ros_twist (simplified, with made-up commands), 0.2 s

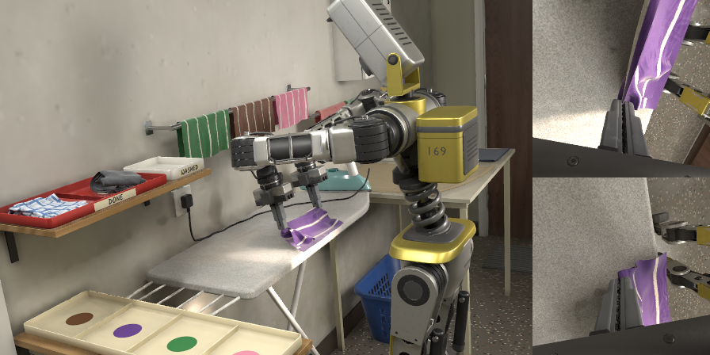R 421 -175 943, -22 -1 -98, -98 -1 22, 2. L 422 43 945, -22 0 -98, -98 -1 22, 2. Base. Camera -519 1482 1513, 55 -80 -24, -84 -54 -10

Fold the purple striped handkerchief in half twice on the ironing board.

right_twist: {linear: {x: 0.076, y: 0.001, z: -0.087}, angular: {x: 0.03, y: 0.09, z: 0.00}}
right_gripper: {position: 0.004}
left_twist: {linear: {x: 0.064, y: 0.006, z: -0.088}, angular: {x: 0.03, y: 0.10, z: 0.00}}
left_gripper: {position: 0.000}
cmd_vel: {linear: {x: 0.000, y: 0.000}, angular: {z: 0.00}}
